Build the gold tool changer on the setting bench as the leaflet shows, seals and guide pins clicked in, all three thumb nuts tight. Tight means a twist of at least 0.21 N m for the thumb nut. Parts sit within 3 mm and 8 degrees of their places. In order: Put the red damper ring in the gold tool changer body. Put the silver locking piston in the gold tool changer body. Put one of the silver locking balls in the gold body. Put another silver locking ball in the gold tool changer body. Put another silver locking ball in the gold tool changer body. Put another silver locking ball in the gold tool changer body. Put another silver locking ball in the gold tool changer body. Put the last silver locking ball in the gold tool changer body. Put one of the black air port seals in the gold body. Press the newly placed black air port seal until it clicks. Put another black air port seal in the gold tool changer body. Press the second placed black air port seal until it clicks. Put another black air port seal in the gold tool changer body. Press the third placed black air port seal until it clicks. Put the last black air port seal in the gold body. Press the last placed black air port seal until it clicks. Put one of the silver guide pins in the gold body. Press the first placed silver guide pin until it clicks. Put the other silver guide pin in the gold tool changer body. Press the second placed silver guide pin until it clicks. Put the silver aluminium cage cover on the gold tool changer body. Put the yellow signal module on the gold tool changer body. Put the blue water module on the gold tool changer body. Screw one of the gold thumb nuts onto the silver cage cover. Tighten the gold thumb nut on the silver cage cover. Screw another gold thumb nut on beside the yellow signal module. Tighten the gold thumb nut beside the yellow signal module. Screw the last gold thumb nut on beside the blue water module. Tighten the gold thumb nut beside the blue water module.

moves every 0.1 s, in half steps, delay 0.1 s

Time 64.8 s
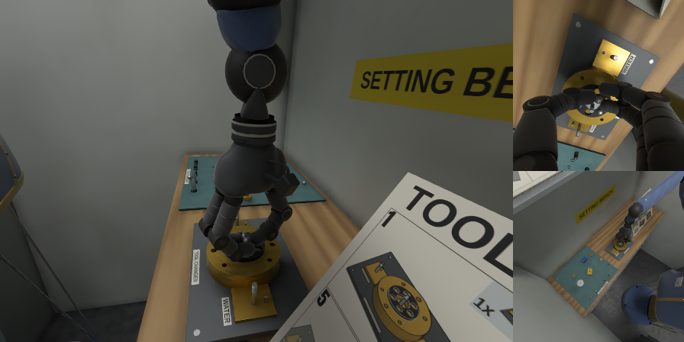C521 R501568323500600500415500447004t500485658i515509659m485514660e490451221

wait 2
R499504502
R500512500
R500518500
R498518499
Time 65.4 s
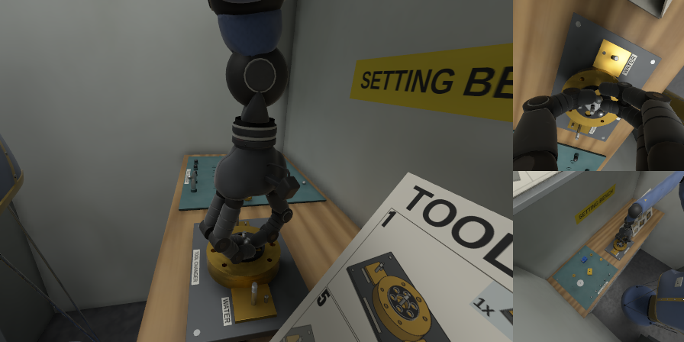C521 R501569323500600500415500447004t500485658i515509659m485514660e490452221

R497508501m500499500
Rt500499500i500501500m500501500
Rt500497500i500503500m500502500
Rt500496500i500504500m500503500
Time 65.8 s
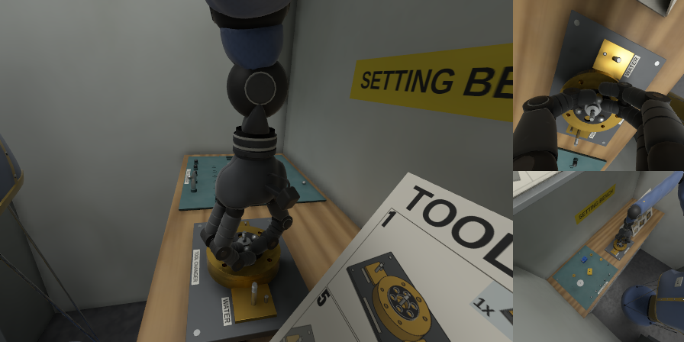C521 R501572323500600500415500447004t500485659i515509659m485514660e491453221

R497498501i500503500
Rt500499500i500504501m500501500
hold
Ri500503501
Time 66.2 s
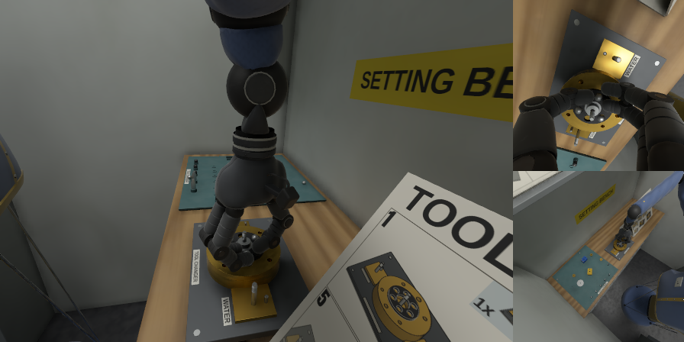C521 R501572323500600500415500447011t500481659i515513659m485517660e491453221

hold
hold
R497482503t500498500i500503500m500502500
R493464508500502500500i500503500
R479452533500508500500e503470522
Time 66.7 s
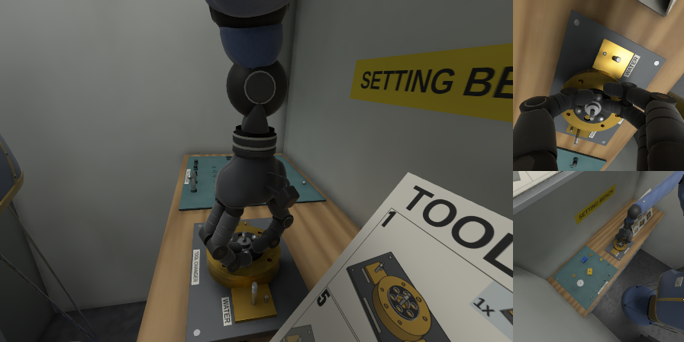C521 R501571323500600500415500447013t500481659i515516660m485517660e491453221

R467450562500512500500e514454554
R458466587498514499500e528452581
R452488595500516500500e533464595
R449502598500518500500e537472603
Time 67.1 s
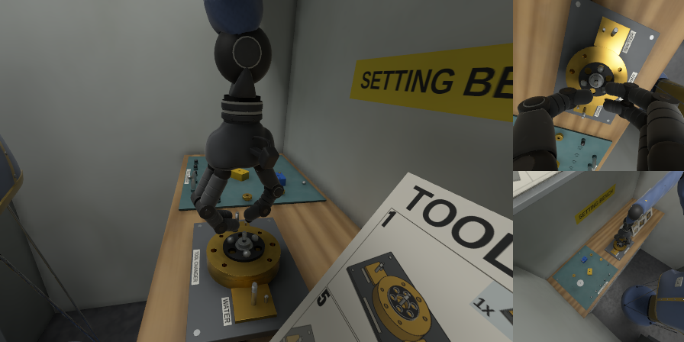C521 R495562335501600500411500453016t500480659i515519660m485519660e494443233

R449508598502518501500e535480607
R449508598502518501500e531486607
R449508598502518501500e527490608
R447508598502516501500e522494608
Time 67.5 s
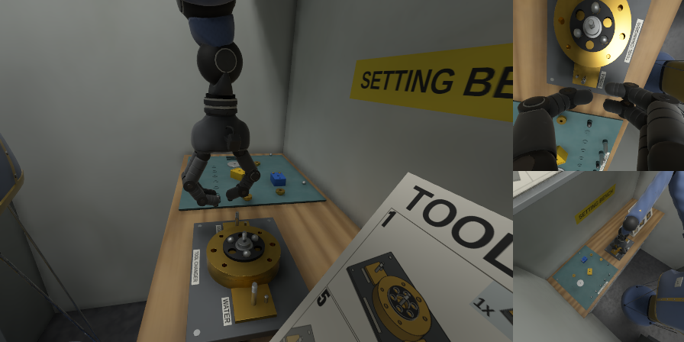C521 R484564357501600499406500466017t500480659i515519660m485519660e501436259

R448508600502516501500e520498609
R449508598502518501500e515502610
R449508598502518501500e510504608
R449510598502518501500e505506608
